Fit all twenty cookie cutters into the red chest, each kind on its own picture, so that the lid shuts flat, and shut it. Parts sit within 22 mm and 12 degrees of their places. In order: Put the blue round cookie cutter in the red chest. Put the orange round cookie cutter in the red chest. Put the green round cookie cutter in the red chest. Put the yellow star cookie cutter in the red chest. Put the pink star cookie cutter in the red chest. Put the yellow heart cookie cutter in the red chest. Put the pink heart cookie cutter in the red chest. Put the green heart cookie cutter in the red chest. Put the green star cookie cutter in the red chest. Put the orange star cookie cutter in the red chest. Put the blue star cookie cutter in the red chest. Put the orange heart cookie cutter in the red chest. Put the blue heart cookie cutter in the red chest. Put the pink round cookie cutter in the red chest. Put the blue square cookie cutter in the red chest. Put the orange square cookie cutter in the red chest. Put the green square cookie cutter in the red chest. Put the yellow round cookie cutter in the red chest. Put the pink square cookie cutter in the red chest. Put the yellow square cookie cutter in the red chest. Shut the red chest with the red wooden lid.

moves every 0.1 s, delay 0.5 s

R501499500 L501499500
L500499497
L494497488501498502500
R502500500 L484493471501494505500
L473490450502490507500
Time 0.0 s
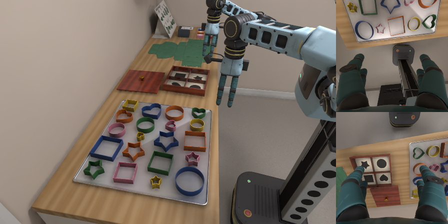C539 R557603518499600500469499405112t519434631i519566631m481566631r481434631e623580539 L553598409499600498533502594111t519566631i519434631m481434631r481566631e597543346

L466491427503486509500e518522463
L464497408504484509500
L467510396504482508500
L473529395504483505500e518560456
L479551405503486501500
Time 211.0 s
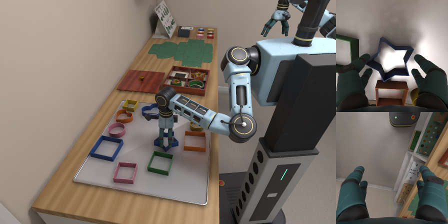C539 R665603574499600501400499491112t519434631i519566631m481566631r481434631e710580522 L500670426499600498505502600091t518554631i519447632m481446631r481554631e567626390

Li500509500m500510500r500490500
Lt500494500i500504500m500504500r500495500
Lt500494500i500504500m500504500r500495500
Lt500497500r500497500
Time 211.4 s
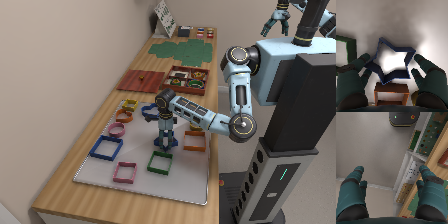C539 R664603574499600501400499491112t519434631i519566631m481566631r481434631e710580522 L500672425499600498505502600091t518554631i519447632m481446631r481554631e567626390

Lt500494500i500510500m500510500r500490500
Lt500490501i500517500m500518500r500483500
Lt500489501i500518500m500519500r500482500
Lm500516499
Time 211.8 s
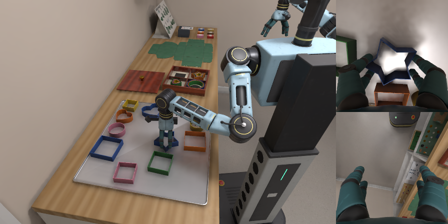C539 R664603574499600501400499491112t519434631i519566631m481566631r481434631e710580522 L500672425499600498505502600079t518547631i519452631m481452631r481548631e567626390

Lt501493500i500511500m500511500r500488500
Lt501495500i500509500m500508500r500491500
Lt500496500i500507500m500506500r500493500
Lt500497500i500506500m500506500
Lr500493500
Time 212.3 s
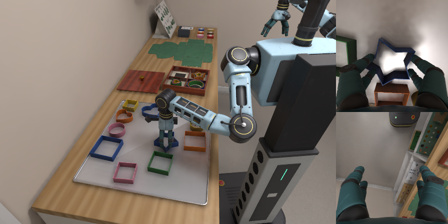C539 R664603574499600501400499491112t519434631i519566631m481566631r481434631e710580522 L500672425499600498505502600071t518544631i519456632m481457632r481543631e567626390

Lm500506500r500494500
L501499499
L501497499i500507500r500493500
L501492498
L500485498
L500478498
L500473499
L500471502500499500500
L500472505
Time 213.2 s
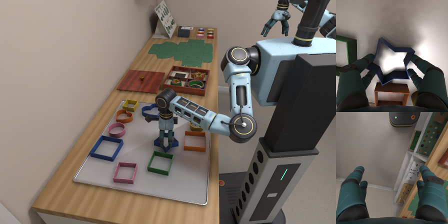C539 R664603574499600501400499491112t519434631i519566631m481566631r481434631e710580522 L500672425499600498505502600072t518544631i519456632m481456632r481544632e567626390

L500477513500498500500
L500485522500497500500
L499492534501496500500e474509509
L499497545501495499500
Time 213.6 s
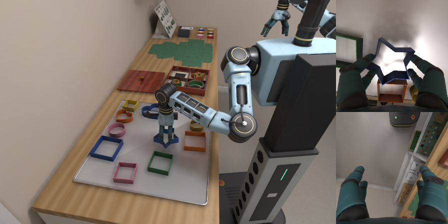C539 R664603574499600501400499491112t519434631i519566631m481566631r481434631e710580522 L500664425499600498505502600072t518544631i519456632m481456632r481544632e566624389

L500500553501494499500
L501501558500494500500
L503500560500493500500
L505499560501493501500e456501524
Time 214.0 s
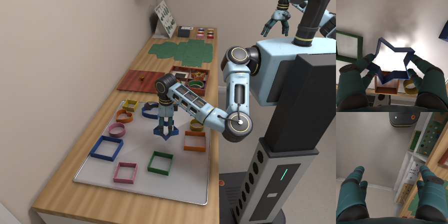C539 R665603574499600501400499491112t519434631i519566631m481566631r481434631e710580522 L500657431499600498503502600072t518544631i519456632m481456632r481544632e562622389

L507498559501493500500
L509498559501493500500e455492527
L510499559501493500500e454488530
L511499559501493500500
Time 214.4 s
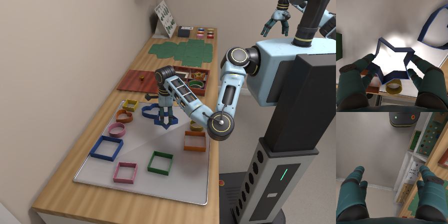C539 R664603574499600501400499491112t519434631i519566631m481566631r481434631e710580522 L499657449500600498496502600072t518544631i519456632m481456632r481544632e549626394

L513499558501493500500
L515499557501493500500e466498546
L517499557502493500500
L518499556502493500500
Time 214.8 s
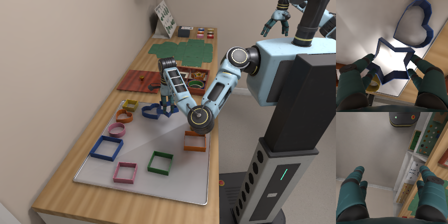C539 R664603574499600501400499491112t519434631i519566631m481566631r481434631e710580522 L501657470499600497487503599072t518544631i519456632m481456632r481544632e533627403

L520498555502493500500
L522498554502493500500
L523497551502493499500
L523497546502494499500
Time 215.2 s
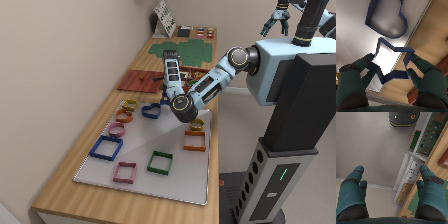C539 R664603574499600501400500491112t519434631i519566631m481566631r481434631e710580522 L506657491499600496479503598072t518544631i519456632m481456632r481544632e519623417

L522498541502494499500e484457543
L519498537502494499500e493479540
L517498536502494499500
L519498537502494499500
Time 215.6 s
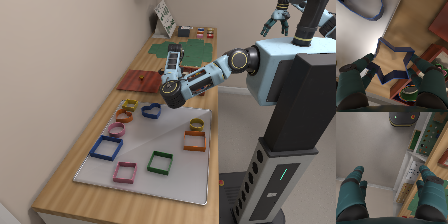C539 R664603574500600501400500491112t519434631i519566631m481566631r481434631e710580522 L513657510499600497471503596072t518544631i519456632m481457632r481544632e508618434

L527499542501495499500
L533499546501495500500
L538499549501494500500
L540498550501494501500t500497500i500505500m500505500r500494500
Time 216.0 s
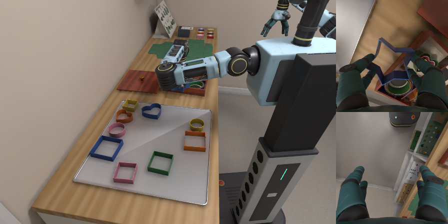C539 R664603574499600501400500491112t519434631i519566631m481566631r481434631e710580522 L519657524499600497464503593072t518544631i519456632m481457632r481544632e502605449

L541498549501493501500
L541499548502493500500
L541499547502494500500
L541499544502494500500e536493544
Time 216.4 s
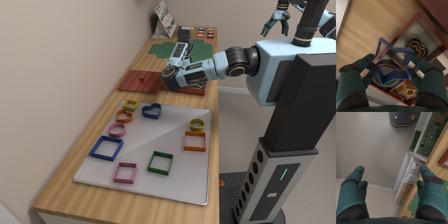C539 R664603574500600501400500491112t519434631i519566631m481566631r481434631e710580522 L527657539501600497457503590072t518544631i519456632m481457632r481544632e508617464

L538499539501495500500t500498500r500495500e530486538
L533500532501495500500m500504500
L523501522
L515502514502498500500
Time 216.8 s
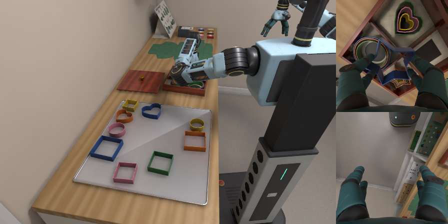C539 R665603574499600501400500491112t519434631i519566631m481566631r481434631e710580522 L541657556500600497449503586072t518544631i519456632m481456632r481544632e520622483

L508502507m500505500
L504502502
L502503500
L501505500
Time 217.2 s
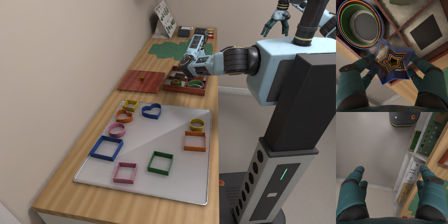C539 R665603574499600501400499491112t519434631i519566631m481566631r481434631e710580522 L553657569500600497444503583072t518544631i519456632m481456632r481544631e531619497

L500506500
L500505499
L500504499
hold
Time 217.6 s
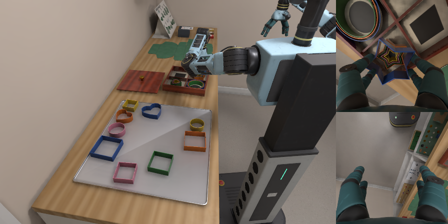C539 R665603574499600501400499491112t519434631i519566631m481566631r481434631e710580522 L555658572500600498443502582072t518544631i519456632m481456632r481544631e534618500

hold
L500500498
hold
hold
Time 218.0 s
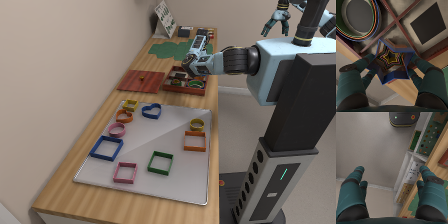C539 R665603574499600501400499491112t519434631i519566631m481566631r481434631e710580522 L555660572500600498443502582072t518544631i519456632m481456632r481544631e534619500

L500499499
hold
hold
hold
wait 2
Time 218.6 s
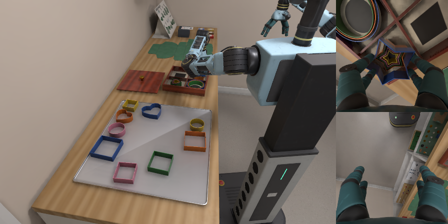C539 R665603574499600501400499491112t519434631i519566631m481566631r481434631e710580522 L555660572500600498443502582072t518544631i519456632m481456632r481544631e534619499

hold
L499499499500499500500
L498499500
L498500500500499500500
L498501500
L499503499
L500504499
L500504499
L500504499
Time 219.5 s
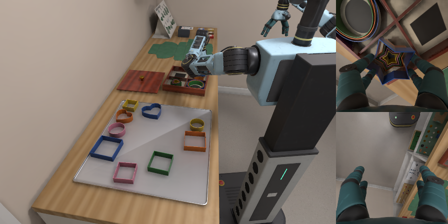C539 R665603574499600501400499491112t519434631i519566631m481566631r481434631e710580522 L555660572501600498442502582072t518544631i519456632m481456632r481544631e534619500

hold
hold
hold
hold
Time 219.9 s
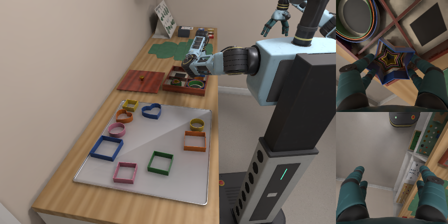C539 R665603574499600501400499491112t519434631i519566631m481566631r481434631e710580522 L554661573501600498442502581072t518544631i519456632m481456632r481544631e534619500

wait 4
L501498498
hold
L500499498
hold
hold
L501500499
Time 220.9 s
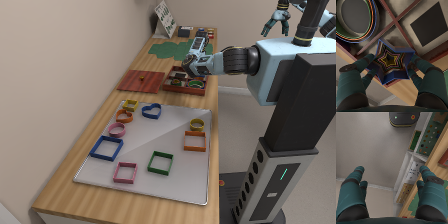C539 R665603574499600501400499491112t519434631i519566631m481566631r481434631e710580522 L554662573500600498442502581072t518544631i519456632m481456632r481544631e535619499

L501501499
L501503499500499500500
L501505499
L501507499
L501509499
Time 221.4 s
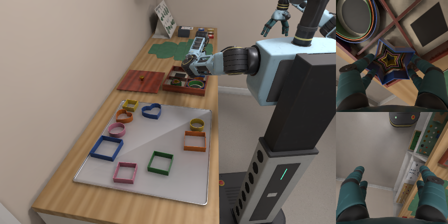C539 R665603574499600501400499491112t519434631i519566631m481566631r481434631e710580522 L554662572500600498442502581072t518544631i519456632m481456632r481544631e534619499

L501510499
L501511499
L500511498
L500510498
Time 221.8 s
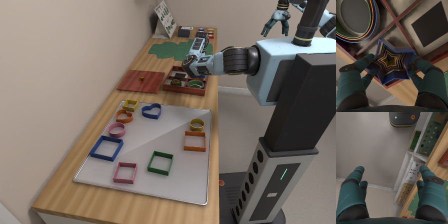C539 R665603574499600501400499491112t519434631i519566631m481566631r481434631e710580522 L554664572501600498441502581072t518544631i519456632m481456632r481544631e535620499

L500508498
L500505499
L500502499
hold
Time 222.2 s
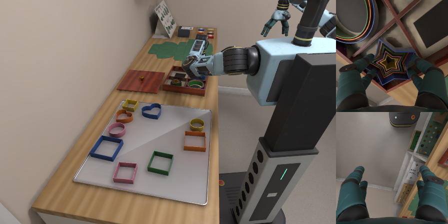C539 R665603574499600501400499491112t519434631i519566631m481566631r481434631e710580522 L555667573501600498441502581072t518544631i519456632m481456632r481544631e535621499

hold
hold
hold
hold
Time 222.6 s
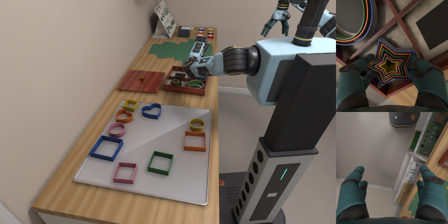C539 R665603574499600501400499491112t519434631i519566631m481566631r481434631e710580522 L555670572501600498441502581072t518544631i519456632m481456632r481544631e535622499

hold
hold
Li500504500m500504500r500496500
Lt500499500i500502500m500501500r500498500
Lt500501500i500499500m500499500r500501500
Lt500503500i500497500m500497500r500503500
Lt500503500i500497500m500497500r500503500
hold
hold
Li500499500
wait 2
L500498499t500502500i500498500m500498500r500502500
L500495499
L500488499t500502500m500498500r500502500
L500480499
L500475499
L499474498m500499500r500501500
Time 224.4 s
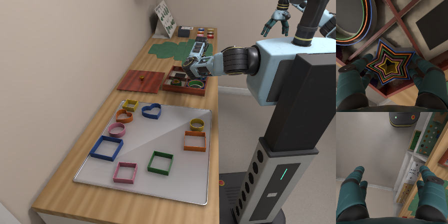C539 R665603574499600501400499491112t519434631i519566631m481566631r481434631e710580522 L555670572501600498441502581079t518548631i519452632m481453632r481547631e535622499

L497479496500501500500i500499500
L494486492500503500500m500499500r500502500
L487493485500505500500
L479497478500507500500
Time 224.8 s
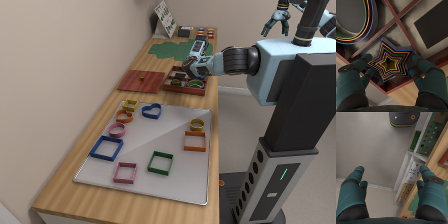C539 R665603574499600501400499491112t519434631i519566631m481566631r481434631e710580522 L554667573501600498441502581082t518550631i519451632m481451632r481549632e535621499

L470499471500510500500t501501500
L463499464499513500500
L459500460499514500500
L457501458499515500500
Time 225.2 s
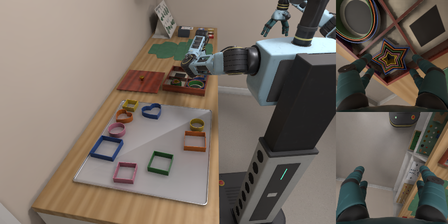C539 R665603574499600501400499491112t519434631i519566631m481566631r481434631e710580522 L553660572500600498442502581083t518550631i519450632m481451632r481549632e533619499

L456501458499515500500
L456500457499515500500
L456497457499515500500
L455496456499516500500
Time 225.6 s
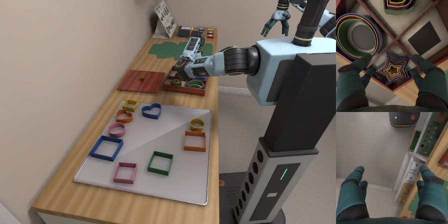C539 R665603574499600501400499491112t519434631i519566631m481566631r481434631e710580522 L544659563500600499451501587084t519550631i519450632m481450632r481550632e524619490

L455497456499516500500
L455498457500515500500
L456499457500515500500
L457499457500515500500
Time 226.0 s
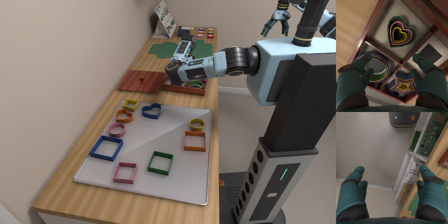C539 R664603574499600501400499491112t519434631i519566631m481566631r481434631e710580522 L529660549500600499468501595084t519551631i519450632m481450632r481550632e512615475

L457499457499515500500
L457498458499515500500
L455498458499515500500
L453498458500515500500
